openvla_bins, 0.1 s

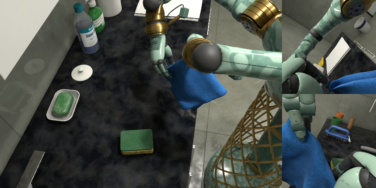R 89 -64 761, 51 65 57, -45 76 -47, 3, tips 13 28 105, 14 50 105, 6 37 61. L 127 -89 678, -8 37 93, -7 92 -38, 0, tips 11 -34 104, 13 -49 106, 6 -38 53. Camera 724, -7 -59 -81

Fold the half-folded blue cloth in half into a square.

128 128 128 128 128 128 0 128 131 128 128 126 128 128 128 128 128 128 128 128 128 128 1 128 128 128 128 128 128 128 128 128
